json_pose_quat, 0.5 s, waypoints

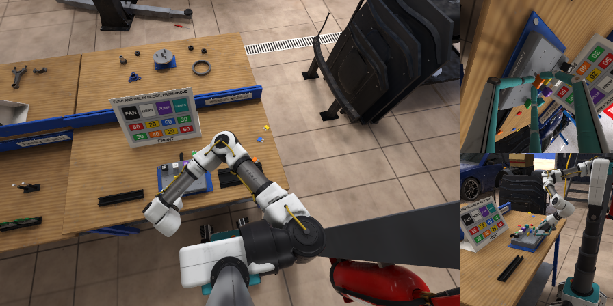R 358 198 85, 68 -1 -73, 73 3 68, 20, tips 0 -11 196, 18 5 198, -19 4 198. Base. Camera 35 -10 1134, 40 -7 -91, -18 -98 0
{"arm": {"position": [0.358, 0.198, 0.085], "rotation": [0.265, 0.648, 0.668, 0.250], "gripper": 0.020, "thumb": [0.000, -0.011, 0.196], "index": [0.018, 0.005, 0.198], "middle": [-0.019, 0.004, 0.198]}, "base": [0.000, 0.000, 0.000]}

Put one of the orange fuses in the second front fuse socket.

{"arm": {"position": [0.357, 0.199, 0.083], "rotation": [0.264, 0.649, 0.669, 0.250], "gripper": 0.005, "thumb": [0.000, -0.013, 0.196], "index": [0.006, 0.004, 0.195], "middle": [-0.007, 0.003, 0.195]}, "base": [0.000, 0.001, 0.000]}
